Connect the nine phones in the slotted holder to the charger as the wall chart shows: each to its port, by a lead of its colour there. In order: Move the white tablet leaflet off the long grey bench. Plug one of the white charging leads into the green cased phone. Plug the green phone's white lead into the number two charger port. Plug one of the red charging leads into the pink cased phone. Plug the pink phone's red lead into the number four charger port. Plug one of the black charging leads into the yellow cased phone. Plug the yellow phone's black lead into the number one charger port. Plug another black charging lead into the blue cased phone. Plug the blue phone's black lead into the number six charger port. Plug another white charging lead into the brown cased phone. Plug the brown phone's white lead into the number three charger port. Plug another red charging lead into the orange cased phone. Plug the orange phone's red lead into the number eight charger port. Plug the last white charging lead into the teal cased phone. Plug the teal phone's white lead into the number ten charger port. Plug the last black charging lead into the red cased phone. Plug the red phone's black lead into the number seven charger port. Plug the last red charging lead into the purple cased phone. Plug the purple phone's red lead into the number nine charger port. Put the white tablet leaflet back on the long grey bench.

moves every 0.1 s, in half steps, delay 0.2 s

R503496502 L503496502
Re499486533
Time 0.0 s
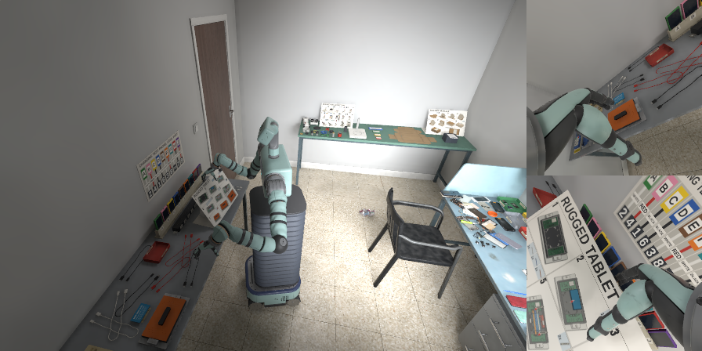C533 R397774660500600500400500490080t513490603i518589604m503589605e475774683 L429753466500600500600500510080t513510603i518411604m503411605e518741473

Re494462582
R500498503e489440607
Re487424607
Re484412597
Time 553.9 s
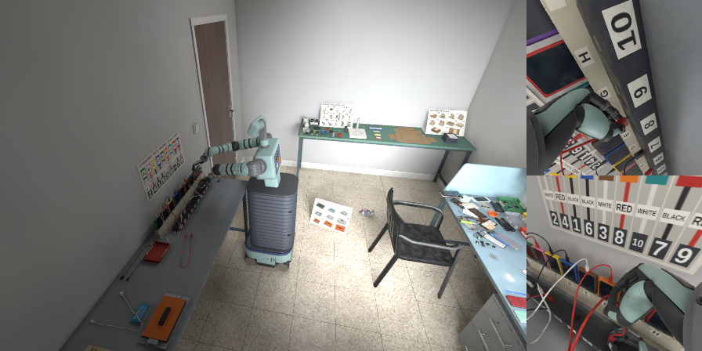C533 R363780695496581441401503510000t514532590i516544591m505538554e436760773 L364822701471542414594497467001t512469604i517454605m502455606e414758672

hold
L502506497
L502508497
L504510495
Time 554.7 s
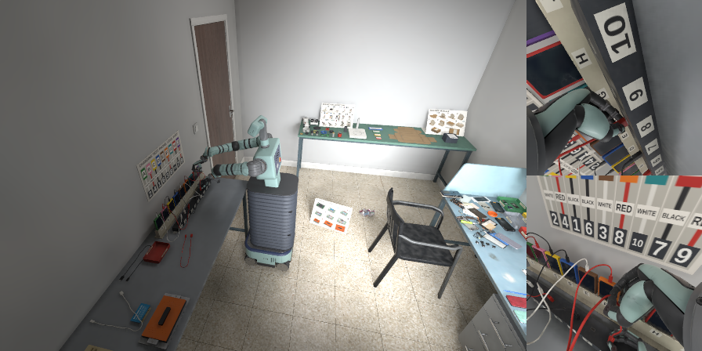C533 R363780695496581441401503510000t514532590i516543591m505538554e436760773 L364824701471542414594497467001t511469604i517455605m502455606e415760673

Lt507470484i499518490
hold
hold
L502502497t504484494i499510496m501507497
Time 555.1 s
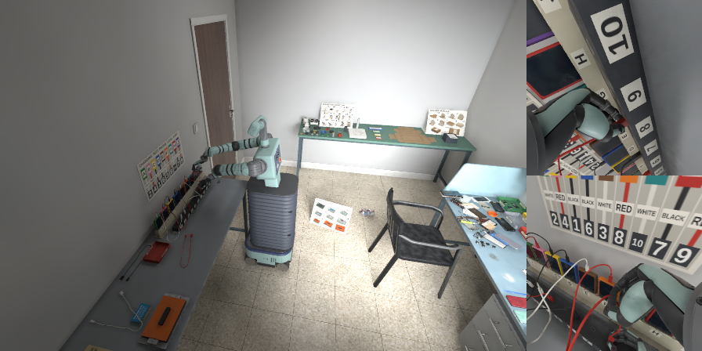C533 R363780695496581441401503510000t514532590i516543591m505538554e436760773 L364824701471542414594497467001t511469604i518455605m502455606e415760673

L504498498t499500500i499500500m500501500
L504498498t499501500i499499500m500499500
L503496500t499501500i499499500m500498500
L507488513t500501500i500498500m500498500
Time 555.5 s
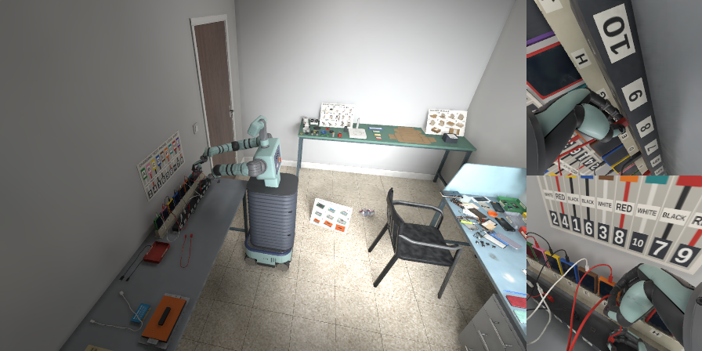C533 R362780695496581441401503510000t514532590i516543591m505538554e436760773 L364824701472543414594497467005t510471604i517453605m502454606e415760673

L514478527t500502500i500497500m500497500
L533472523506498499500t501508499i500491500m500490499
L554470512514494498500t502509500i500489500m501488499
L582468496524490496500e481460472
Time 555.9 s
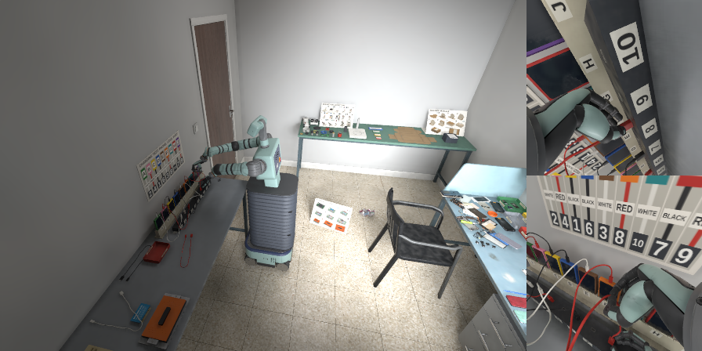C533 R363780695496581441401503510000t514532590i516543591m505538554e436760773 L368821706472544415595497468012t510474604i517449605m502449606e415758674

L603464480531488494500e477442464
L608454463536486493500m501499500
R505498497502502501500 L601444447539484493500
R508502493502504504500 L564432423539488490500
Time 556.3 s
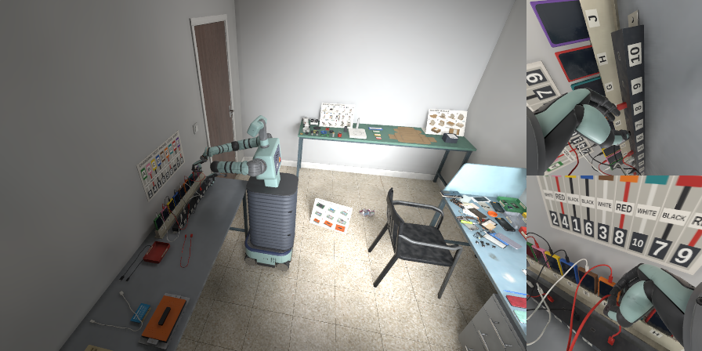C533 R363780695496581441401503510000t514532590i516544591m505538554e436760773 L388814702479564426596500473028t512481604i517441605m503440605e410745666

R509504489502504507500 L523422401540494488500e491442337
R510506485504504508500 L500416390539496490500e513460306
R509508482504506511500 L490412390537498491500
R513512480504510514500 L479404404534500499500
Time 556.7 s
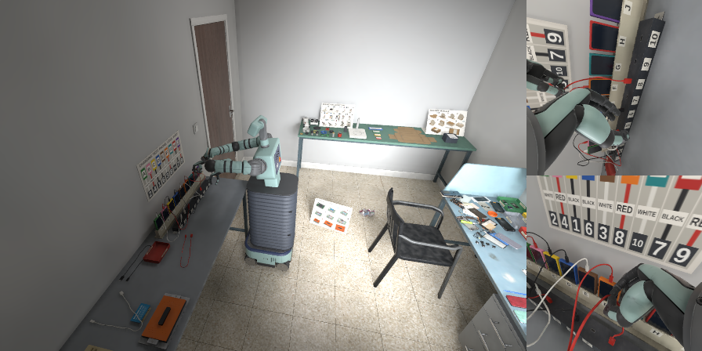C533 R364781693491582443401498513000t514532590i516544591m505538554e437761772 L396798683488585449597501477028t512481604i517441605m504440605e409731634

R520514478506514518500 L469396420531502506500
R524516473507514523500 L464390433527502511500
R524520470509514525500 L458386441527504514500
R522522469509516525500 L456386442527504514500
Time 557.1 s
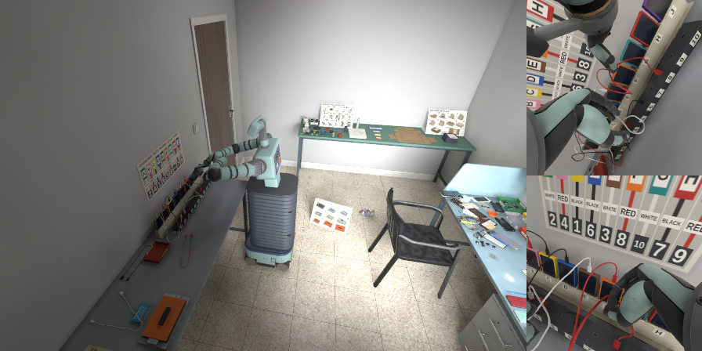C533 R367785687474582449404484522000t514532590i516544591m505538554e438766768 L389776666484595472597509477028t512482604i517441605m504440605e426723599

R523522467507516523500t501504499i501496499 L456386442527504514500
R523520467507516523500t501497506i499504506m500500501e511524457 L457390445527504514500
R522518469507516523500t500479514i497523514m500499505 L460394448526504516500
R518516474507514521500t500467513i496535513m500499507 L466410455523504513500
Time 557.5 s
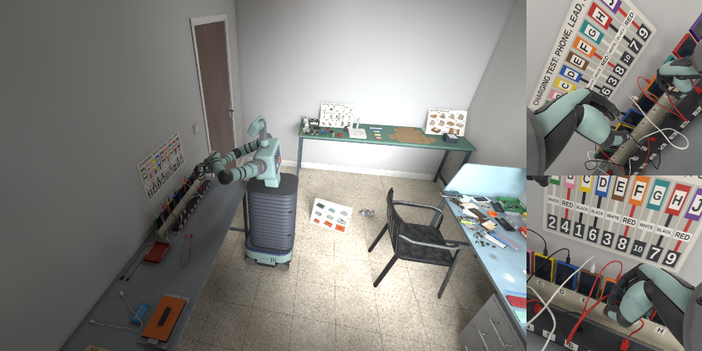C533 R370790681457579457410468530000t514531591i517543592m505538554e440772762 L379755655476597490595522477028t512482604i517441605m504440605e441718587

R515512481506510515500i498532506m500499506 L475430467518502509500
R509502492503506510500t498483501i499518500m500500504 L484454482512500507500
R503494500501504506500t498492499 L493476492
R501492506 L498488499
